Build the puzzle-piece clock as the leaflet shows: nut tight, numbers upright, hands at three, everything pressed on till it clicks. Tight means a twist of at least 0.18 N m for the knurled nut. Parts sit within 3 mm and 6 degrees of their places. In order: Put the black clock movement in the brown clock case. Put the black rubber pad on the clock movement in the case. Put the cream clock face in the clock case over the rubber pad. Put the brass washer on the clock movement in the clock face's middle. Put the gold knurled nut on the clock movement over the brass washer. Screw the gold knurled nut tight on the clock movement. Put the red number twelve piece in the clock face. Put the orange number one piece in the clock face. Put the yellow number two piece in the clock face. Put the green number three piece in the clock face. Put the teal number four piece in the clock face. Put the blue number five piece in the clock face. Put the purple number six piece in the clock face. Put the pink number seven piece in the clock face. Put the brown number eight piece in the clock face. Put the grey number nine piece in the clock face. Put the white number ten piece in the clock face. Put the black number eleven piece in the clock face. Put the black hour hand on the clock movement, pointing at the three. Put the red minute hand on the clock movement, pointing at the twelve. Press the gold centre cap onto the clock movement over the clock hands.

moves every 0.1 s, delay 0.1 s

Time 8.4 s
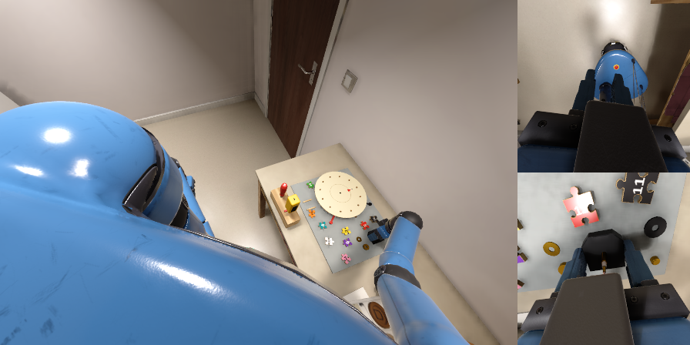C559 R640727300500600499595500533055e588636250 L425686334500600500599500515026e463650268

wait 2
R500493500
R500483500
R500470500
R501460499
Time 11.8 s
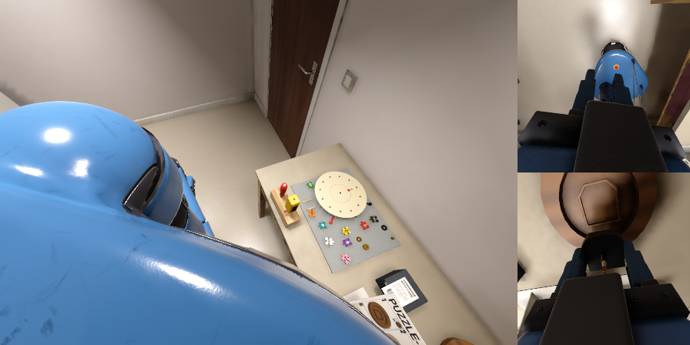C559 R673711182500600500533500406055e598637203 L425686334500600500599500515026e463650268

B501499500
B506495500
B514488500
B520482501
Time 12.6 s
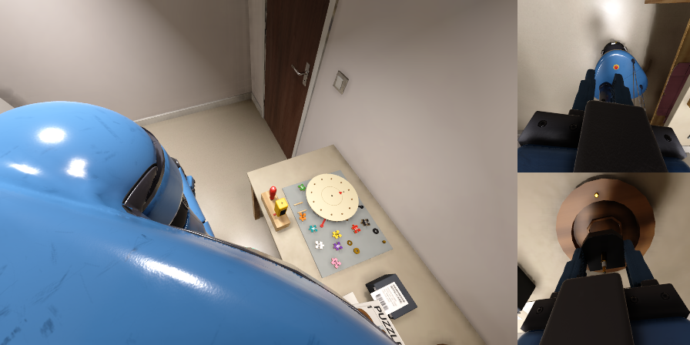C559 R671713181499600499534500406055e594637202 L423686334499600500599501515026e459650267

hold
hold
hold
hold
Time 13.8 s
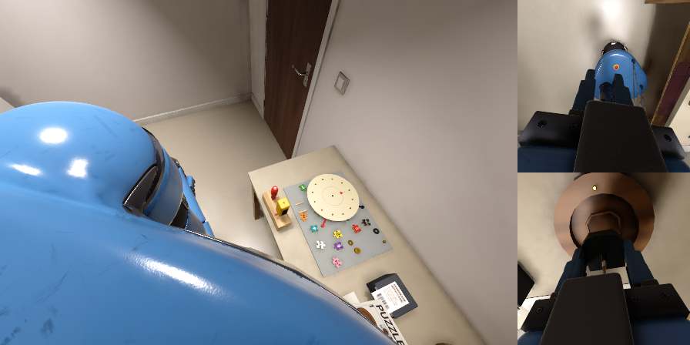C559 R674712182495600498534499406055e601636203 L425686334500600500599500515026e464650268

R502511499497499509500
R500512499498499505500
R499507499499500502500
hold
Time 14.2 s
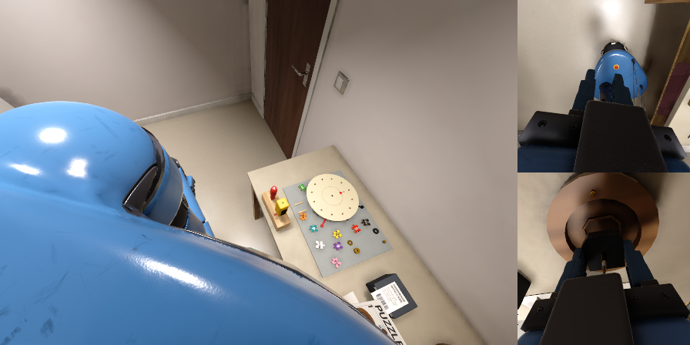C559 R673718182484599494535500406055e611628202 L425686334500600500599500515026e462650268

hold
hold
hold
hold
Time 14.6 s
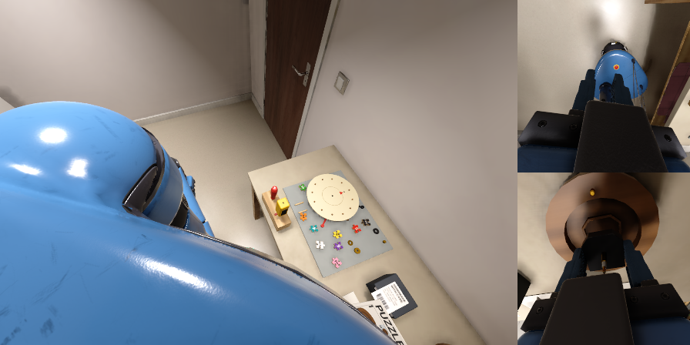C559 R674718181484599494535500406055e612627202 L425686334500600500599500515026e463650268

hold
R500499500
hold
hold
hold
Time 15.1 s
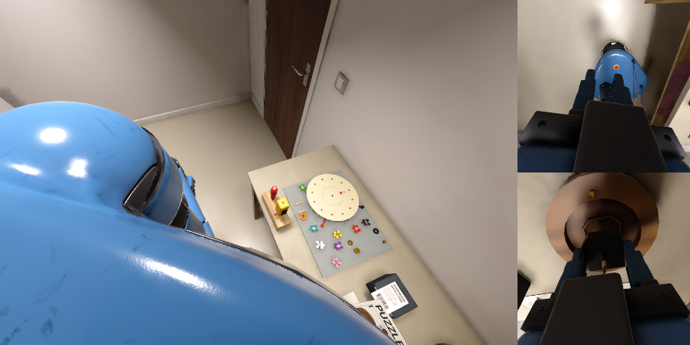C559 R674717181484599494535500406055e612627202 L425686334500600500599500515026e463650268

R501501500501500498500
R500502500502500496500
R499502500503500493500
R499502499503500490500
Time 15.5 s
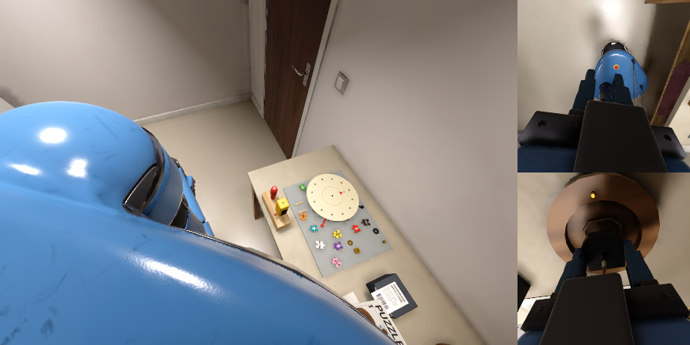C559 R674718182489599496535500406055e610628202 L425686334500600500599500515026e463650268

R498502499503500491500
R499501499502500494500
R500501500
hold
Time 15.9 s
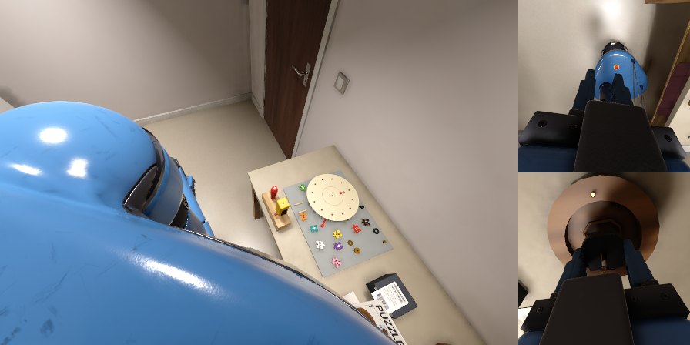C559 R674719181500600499535499406055e601635202 L425686334500600500599500515026e463650268

hold
hold
R500505500501500500490
R500511500501500500490
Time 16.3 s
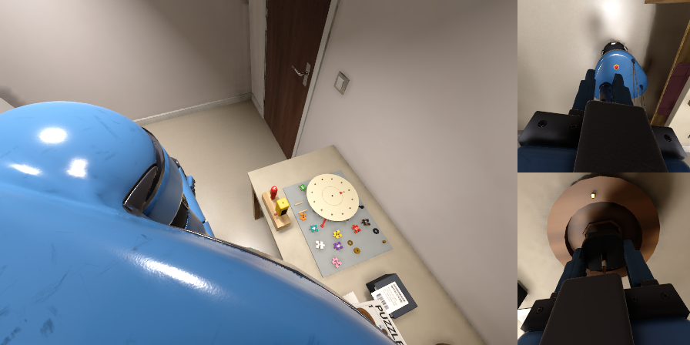C559 R674720181500600500535500406055e601635202 L425686334500600500599500515026e463650268

R500515500500500500490
R499517500
R499515500
R500510500
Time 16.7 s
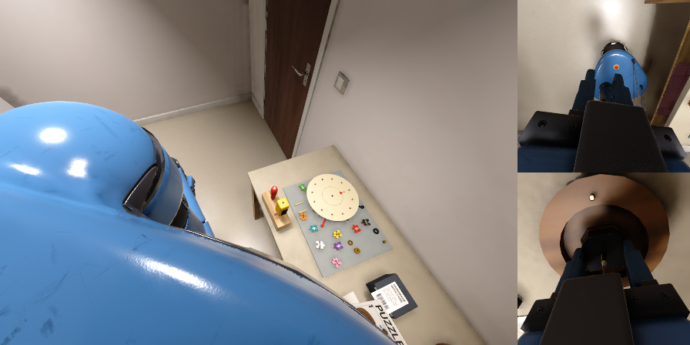C559 R674727181500600500535500406055e604633201 L425686334500600500599500515026e463650268

R500507500
R500507500
hold
hold
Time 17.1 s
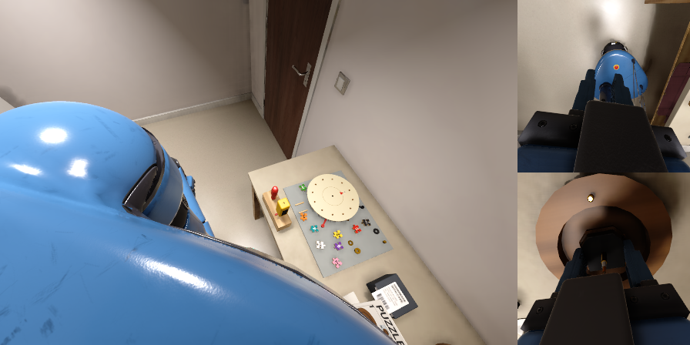C559 R675728181500600500535500406055e609630200 L425687334500600500599500515026e464650268

R500505500
R499503500500500499514
R499503500500500500512
hold
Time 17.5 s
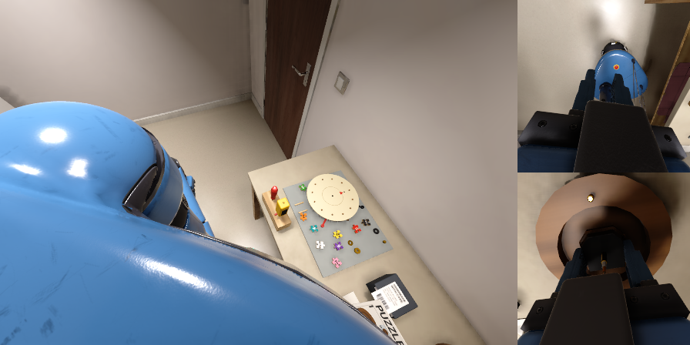C559 R674728181499600500535500406055e606631200 L425686334500600500599500515026e463650268

hold
hold
R501501500
R500499500
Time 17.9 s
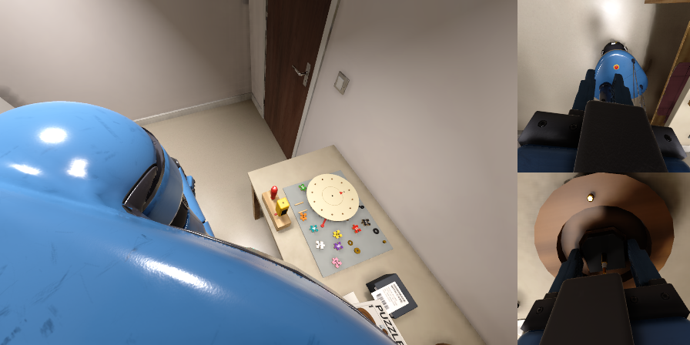C559 R673729181499600500535500406067e606631200 L425686334500600500599500515026e463650268

R500492500
R500484500
R500472502
R500464505
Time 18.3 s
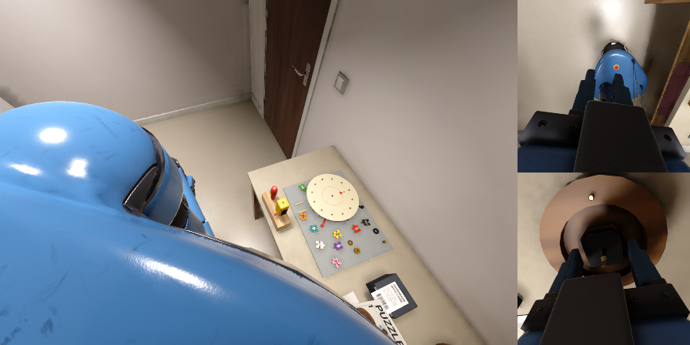C559 R674724181500600500535500406067e604633201 L425686334500600500599500515026e463650268

R501467516500502500500
R501477529500503500500
R501488540500504500500
R501497549500505500474
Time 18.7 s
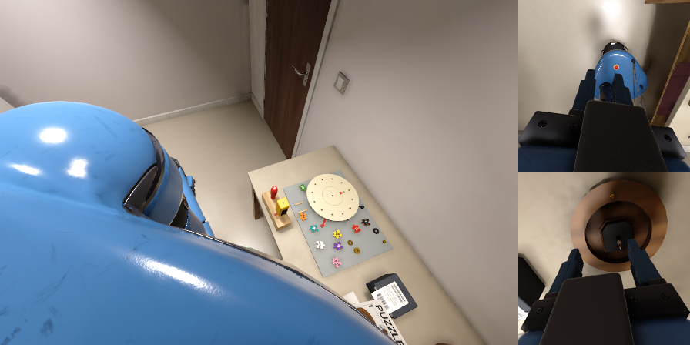C559 R674711191500600500532500405067e597638206 L425686335500600500599500515026e463650268

R502501554500506500500
R502501556501506500500
R503500556501506500500
R503500556500506500500
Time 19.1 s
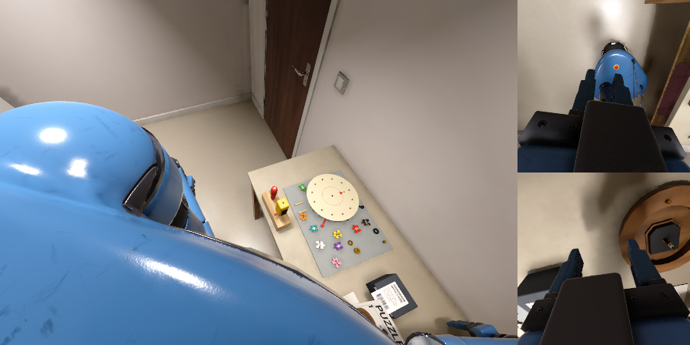C559 R675711214500600500523500403067e596639214 L425686334500600500599500515026e463650268

R500500555500506500500
R494500553501506500500
R488500551501505500500
R482500550501505500500
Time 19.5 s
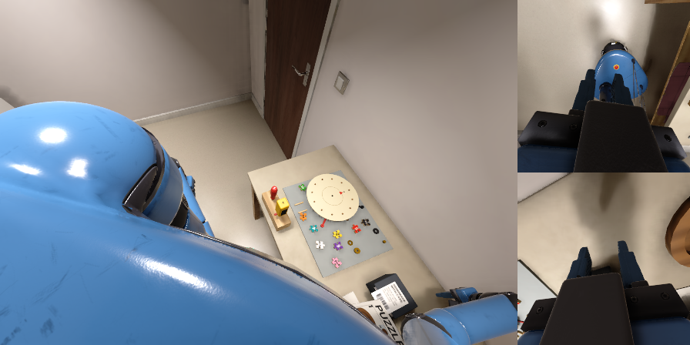C559 R674711239500600500514500401041e596639223 L425686334500600500599500515026e463650268

R478500549501506500500
R477499548500506500500
R477499549500506500500
R478500549501505500500
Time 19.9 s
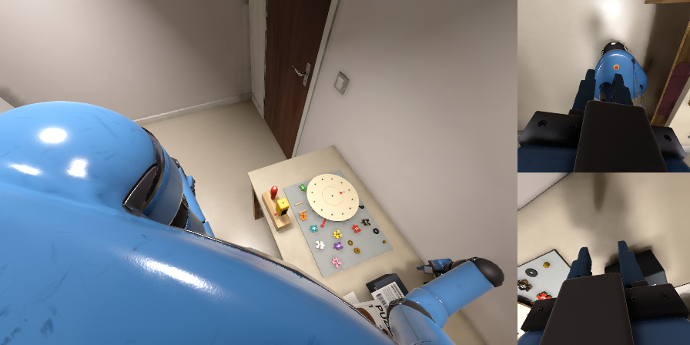C559 R664711261500600499505499400041e592640230 L425686334500600500599500515026e463650268

R479500548501505500500
R480499544501505501500
R485499533501504501500
R491500520500502500500
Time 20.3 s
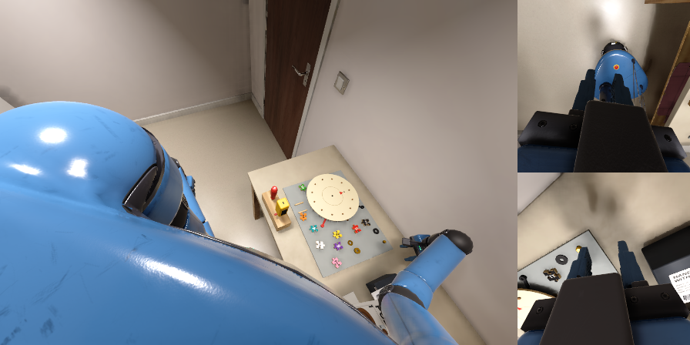C559 R655711281500600500497500400041e589640238 L425686334500600500599500515026e463650268

R496500509500501500500
hold
R500500500
hold
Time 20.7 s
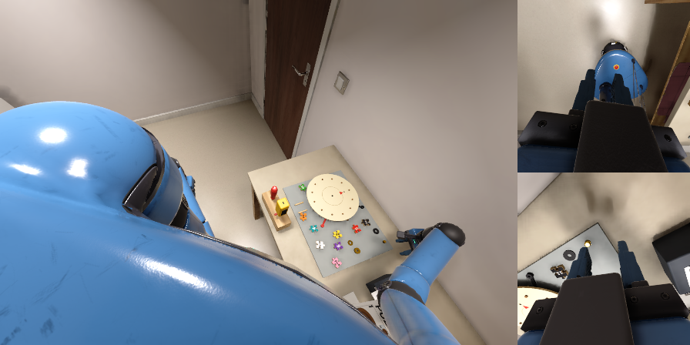C559 R654711285500600500496500400041e589639240 L425686334500600500599500515026e463650268

B501500501
B501499511
B500499528
B500499541
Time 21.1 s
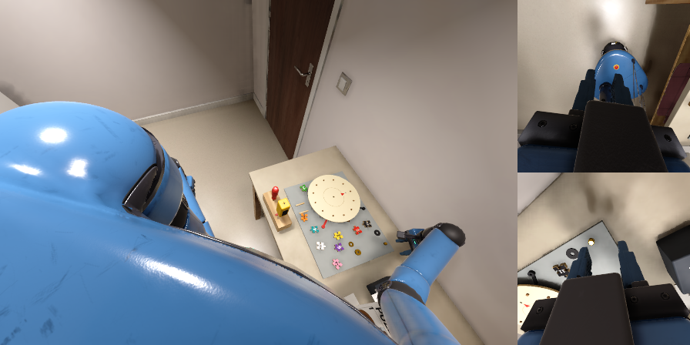C559 R654711285500600500496500400041e589639239 L425686334500600500599500515026e463650268

B500499543
B500500534
B500500517
hold
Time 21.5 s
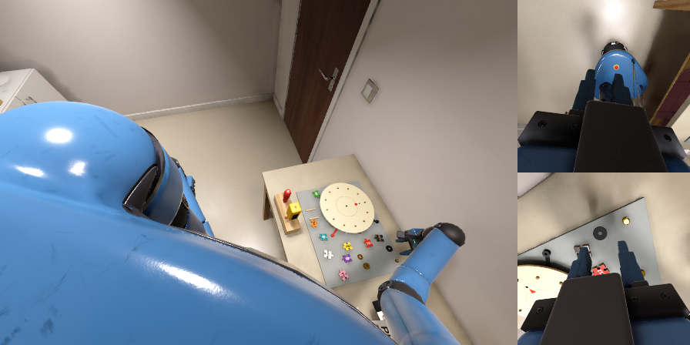C559 R654711285500600500496500400041e589639240 L425686334500600500599500515026e464650268

hold
hold
hold
hold
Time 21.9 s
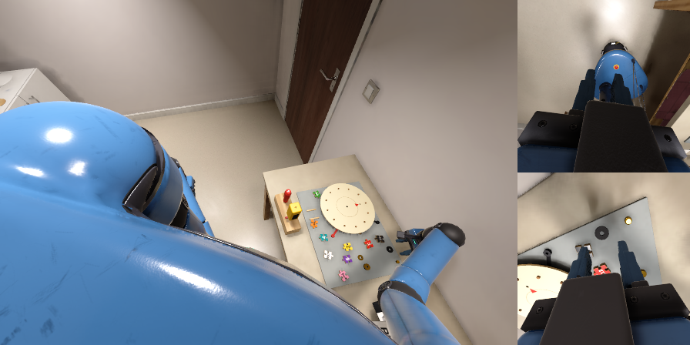C559 R653711285500600500496500400041e588639241 L425686335500600500599500515026e462650268

hold
R499504500
R500509501
R501515502
